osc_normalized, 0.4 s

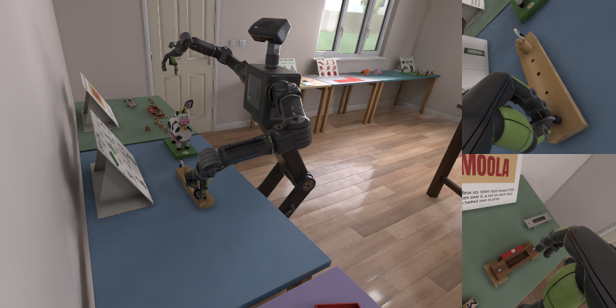R 448 -515 331, 6 -7 -100, 64 -76 9, 76, tips 15 1 124, 24 92 125, 6 92 125, -10 41 66, -22 39 60. L 445 402 58, 0 0 -100, -19 98 0, 3, tips 15 -36 124, 24 -55 125, 6 -54 125, -9 -40 63, -21 -39 56. Base. Camera 617 1206 650, -29 -84 -46, -95 30 6

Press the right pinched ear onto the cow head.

[0.000, 0.000, 0.000, 0.000, 0.000, 0.000, -0.58, 0.000, 0.000, 0.000, 0.000, 0.000, 0.000, 0.000, 0.000, 0.000, 0.000, 0.000, 0.000, 0.000, 0.000, 0.000, -0.001, 0.002, 0.008, 0.000, 0.000, 0.000, 1.00, 0.000, 0.000, 0.000, 0.000, 0.000, 0.000, 0.000, 0.000, 0.000, 0.001, 0.003, -0.022, -0.003, -0.003, -0.013, 0.000, 0.000, 0.000]
